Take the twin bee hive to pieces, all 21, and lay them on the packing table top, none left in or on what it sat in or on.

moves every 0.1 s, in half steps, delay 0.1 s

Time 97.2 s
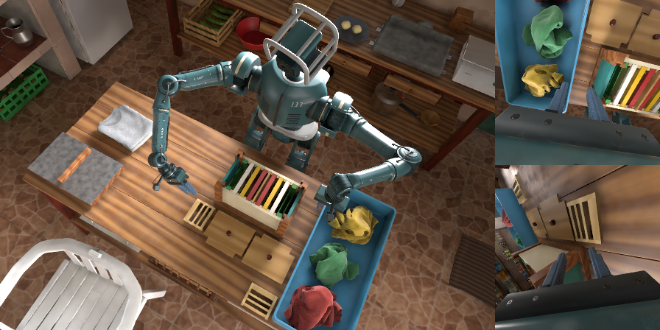C562 R466859405556577469433564537040e439784490 L594817369500600499413500549036e661774399

R543442527515500527500e502442518
R545438528515500527500e506444511
R544438530517500528495e511444504
R547438529517500528500e515448493
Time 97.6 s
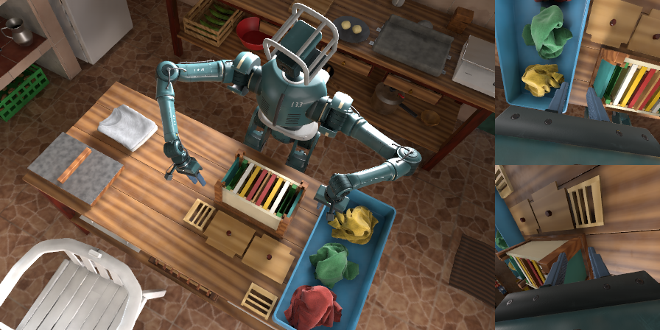C562 R474848411541588477423547543036e439775493 L594818369500600500413500549036e661774399

R553444524517500528500
R565456521515500527500
R577466517514500525495
R585482513513500522500
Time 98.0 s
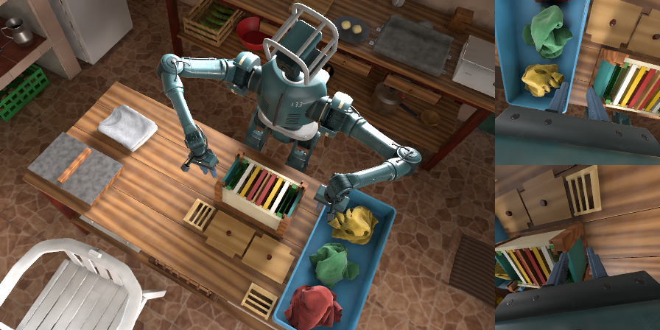C562 R486838415522597487415526547031e444762489 L594817369500600499413500549036e661774399

R584494509511500517500
R587498508509500516500
R588498506510500514495
R588502506510500514500
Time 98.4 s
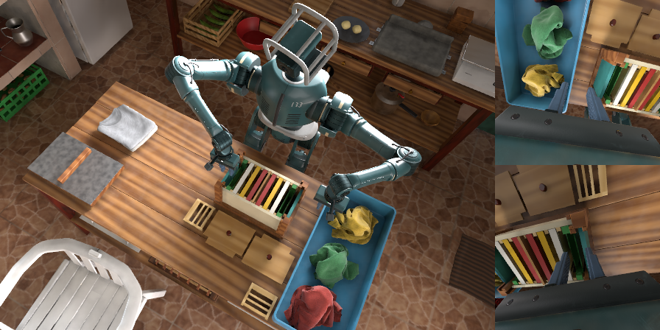C562 R504836417509599495413511548026e455753477 L594817369500600499413500549036e661774399

R580508503508500514500
R557526502505500510500
R530546501502500505500
R508552501502500501500
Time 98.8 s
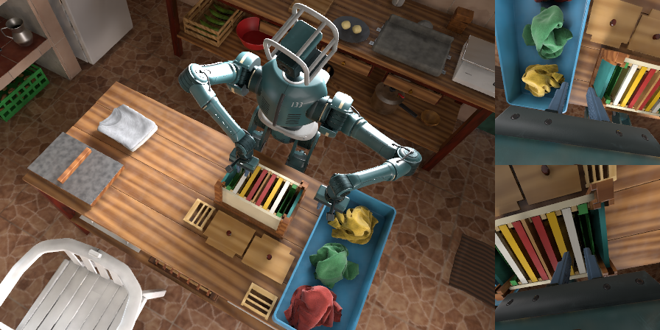C562 R519841418500600500413500549025e470750462 L594817369500600499413500549036e661774399

R500544500
R498524499
hold
hold
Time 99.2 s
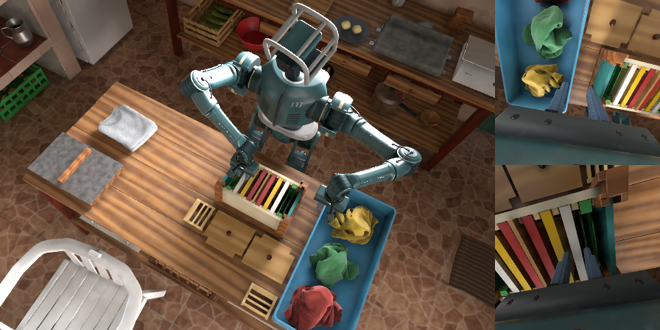C562 R519847418500600501413500549025e471752460 L594817369500600499413500549036e661774399

hold
R501502498
R503506499
R503510499
R503512499
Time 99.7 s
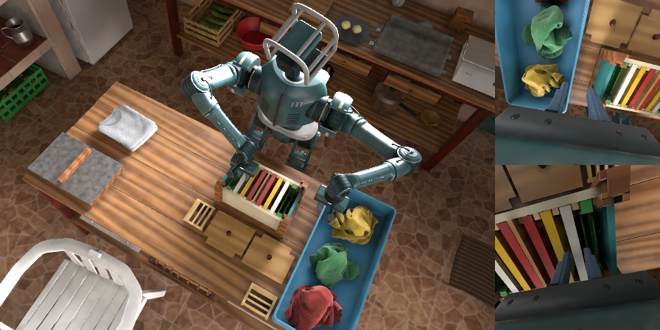C562 R519848418500600500413500549025e471753460 L594817369500600499413500549036e661774399

R500514500
R500512500
R500512500
R500512500
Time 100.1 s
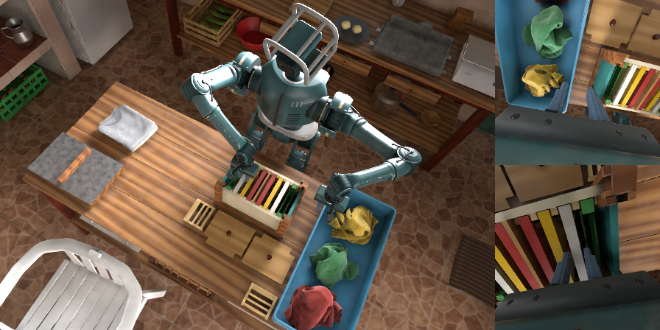C562 R519850417500600501413500549025e471754459 L594817369500600499413500549036e661774399

R500512500
R500510500
R500510500
R500512500
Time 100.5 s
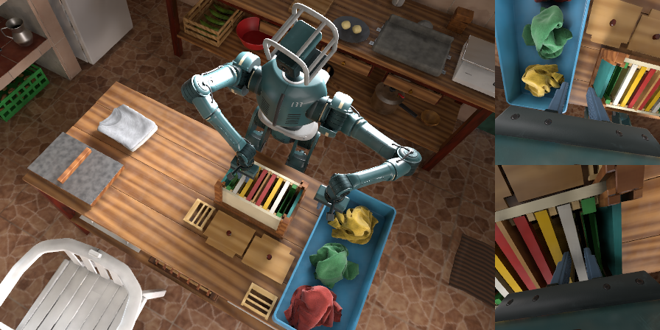C562 R519853417500600500413500549025e471755458 L594817369500600499413500549036e661774399

hold
hold
hold
R500500500500500500475
hold
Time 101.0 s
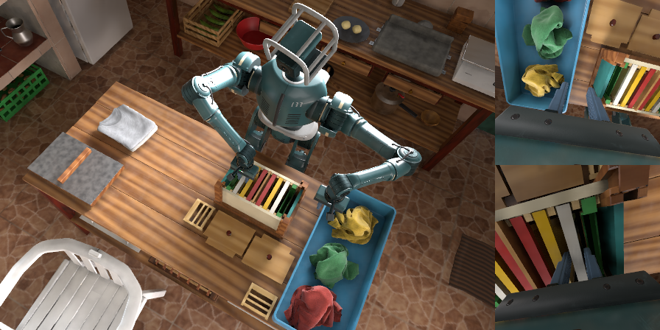C562 R519854418500600501413500549025e472756457 L594817369500600499413500549036e661774399

hold
hold
hold
hold
R500494500
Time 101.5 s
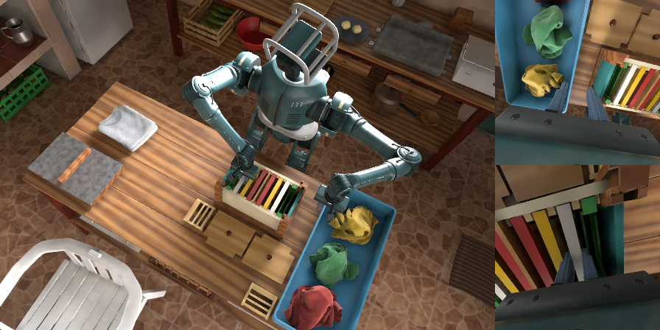C562 R519854418500600501413500549017e472756457 L594817369500600499413500549036e661774399

R501488498
R500478500
R500470500
R500458500
